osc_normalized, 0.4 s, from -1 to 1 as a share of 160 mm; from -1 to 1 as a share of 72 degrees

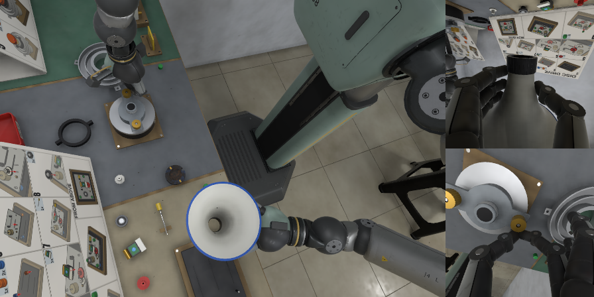R 504 -125 83, -4 -3 -100, 46 -89 1, 0, tips 0 -8 144, 23 78 145, 0 4 143, -23 79 145. L 427 282 174, 89 -44 -12, 45 89 3, 37, tips 0 29 145, 23 -24 146, 0 -26 146, -23 -32 146. Base. Camera 550 296 766, -30 -26 -92, -92 35 20

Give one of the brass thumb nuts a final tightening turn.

[0.009, 0.006, 0.002, 0.005, -0.004, 0.011, 0.50, 0.000, -0.163, 0.033, 0.000, 0.118, -0.075, 0.000, 0.194, 0.056, 0.000, 0.113, -0.079, 0.000, 0.000, 0.000, 0.000, 0.000, 0.000, 0.64, 0.000, 0.000, 0.000, 0.000, 0.000, 0.000, 0.000, 0.000, 0.000, 0.000, 0.000, 0.000, -0.002, -0.001, -0.001]
